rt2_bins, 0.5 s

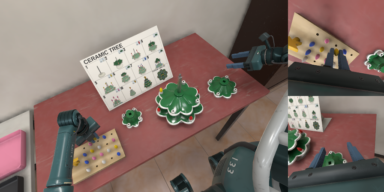R 470 -311 950, 74 42 -53, 49 -87 0, 65. L 478 425 866, 0 0 -100, 34 -94 0, 14. Base. Camera 128 231 1518, 56 -13 -82, -43 -89 -15

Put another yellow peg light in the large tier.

0 128 128 128 128 128 128 105 134 87 182 129 128 131 233 128 128 128
